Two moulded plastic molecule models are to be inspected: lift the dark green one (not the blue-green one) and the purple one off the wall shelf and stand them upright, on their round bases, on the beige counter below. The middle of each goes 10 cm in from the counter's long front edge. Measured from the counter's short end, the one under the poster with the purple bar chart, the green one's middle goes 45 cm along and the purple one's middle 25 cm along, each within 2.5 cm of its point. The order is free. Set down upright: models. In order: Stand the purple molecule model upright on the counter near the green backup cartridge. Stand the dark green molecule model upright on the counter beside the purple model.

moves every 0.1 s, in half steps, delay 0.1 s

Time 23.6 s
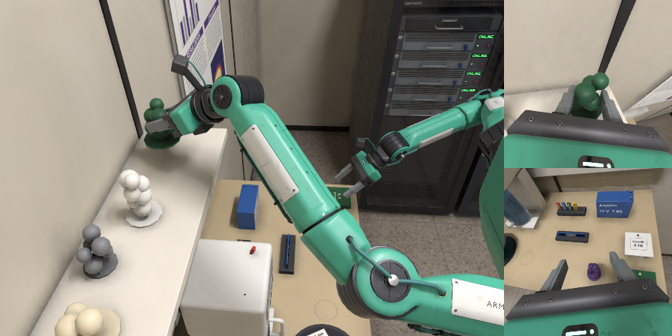C539 R566735501427567489486501599077e693685536 L447611426421546541547500588045e541631338

L520496494
L544498497
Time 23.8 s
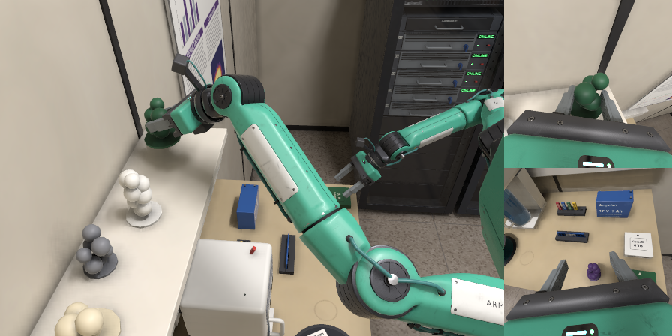C539 R566735501427567489486501599077e693685536 L448611426421546541547500588045e541631337

L570498501
L592498505e494518472
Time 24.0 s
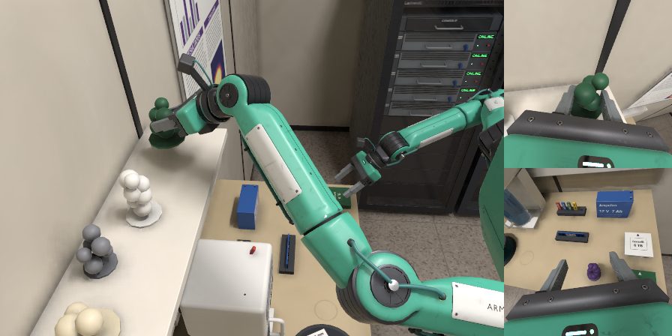C539 R566735501427567489486501599077e693685536 L455611426421545541547500588045e540632333

L606500509
L612502510
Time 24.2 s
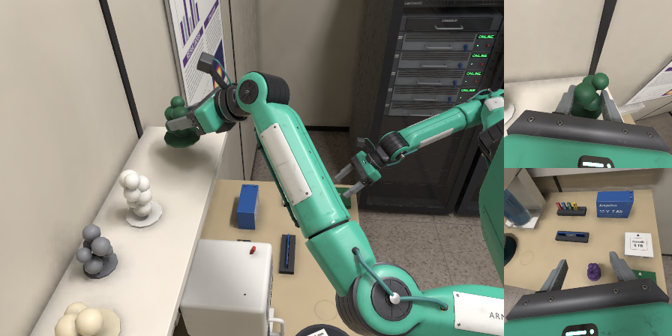C539 R566735501427567489486501599077e694685536 L464611427421545542547500588045e540634330

L614504510
L612508510
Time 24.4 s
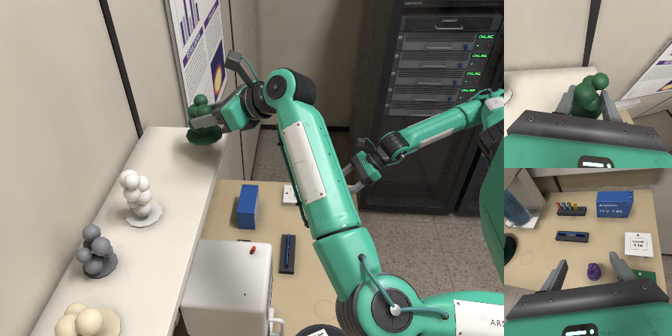C539 R566735501427567489486501599077e693685536 L475611428421545542547500588045e539634327

L608522511500506498500
L600540513500512498500
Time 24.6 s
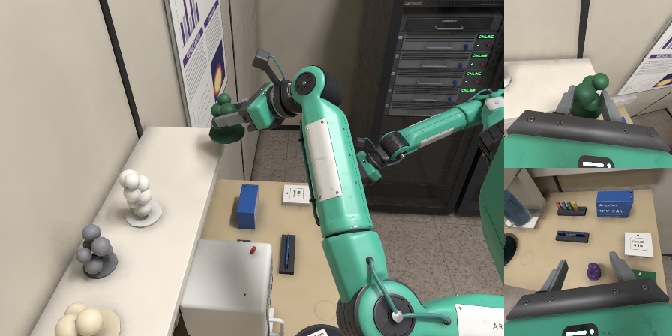C539 R566735501427567489486501599077e693685536 L490613430422545543548500588045e539635326

L584564515500518500500
L566586517500524500500
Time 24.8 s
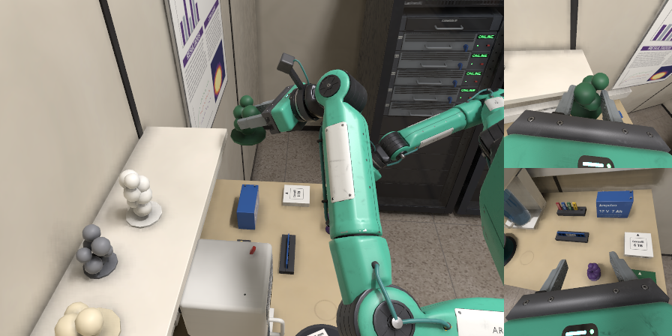C539 R566735501427567489486501599077e693685536 L497618431424545546552500586045e538639323

L554598517500530498500
L548600517500530498500
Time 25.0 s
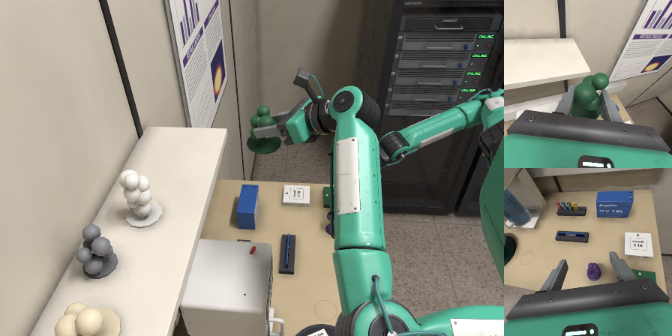C539 R566735501427567489486501599077e693685536 L504628433428545553560500580045e538647320

L546602519500530500500
L546602519500530500500
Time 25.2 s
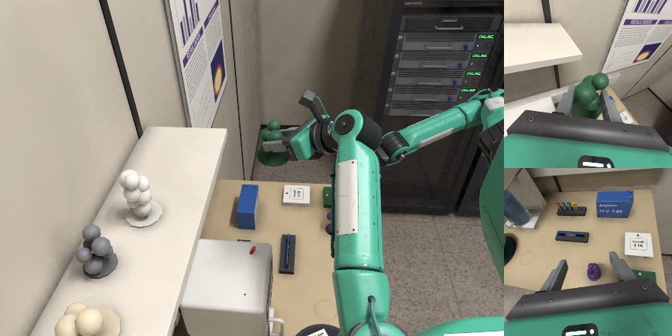C539 R565735501427567489486501599077e693685536 L508639435435546560568500573045e538656317

L548602519500530500500
L546600517500530500500e510570476
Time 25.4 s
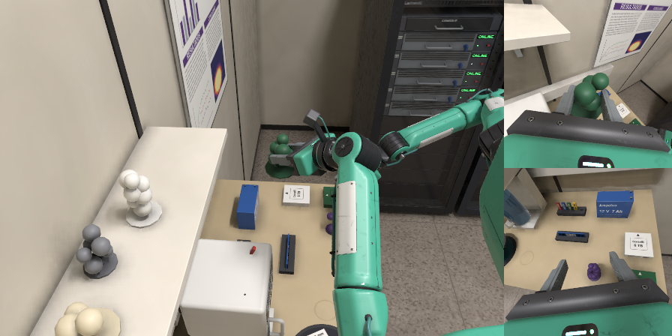C539 R566735501427567489486501599077e693685536 L513650438442546567576500565045e539664315

L546600515502528500500e512564476
L544602515502526500500
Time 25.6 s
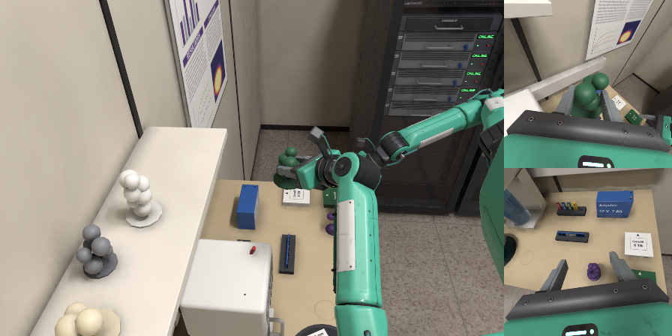C539 R566735501427567489486501599077e693685536 L518661440449546573582501557045e540671312

L546600515500522500500
L546600515500520500500
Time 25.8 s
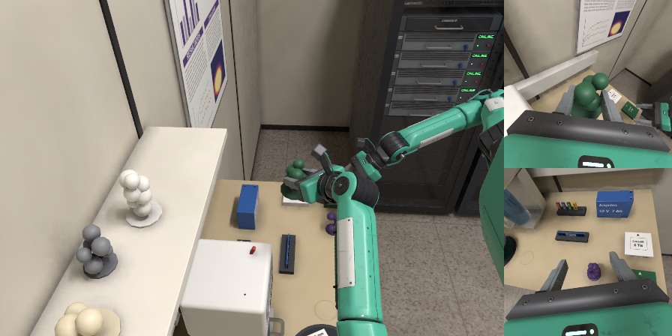C539 R566735501427567489486501599077e693685536 L522672442456545578587500549045e542678310

R502498498 L546600513500518500500e520558490
L544598511500516500500e520554490
